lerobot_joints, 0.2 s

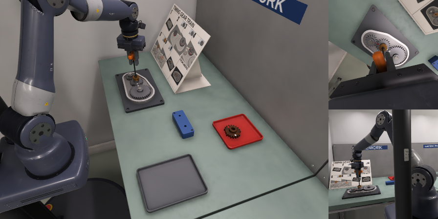R joints -40 37 72 0 71 -17, 448 323 140, 0 -1 -100, 84 -55 0, 17. Torso joints 491. Base. Camera 309 -533 664, 22 68 -69, 95 -33 -2
{"j1.pos": -39.8, "j2.pos": 37.4, "j3.pos": 71.9, "j4.pos": -0.1, "j5.pos": 71.0, "j6.pos": -16.8, "grip.pos": 16, "t1.pos": 491.3, "forward.pos": 0.0, "left.pos": 0.0, "turn_left.pos": 0.0}

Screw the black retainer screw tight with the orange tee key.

{"j1.pos": -39.7, "j2.pos": 37.6, "j3.pos": 72.3, "j4.pos": 0.0, "j5.pos": 70.4, "j6.pos": -16.8, "grip.pos": 0, "t1.pos": 491.3, "forward.pos": 0.1, "left.pos": 0.2, "turn_left.pos": 0.0}
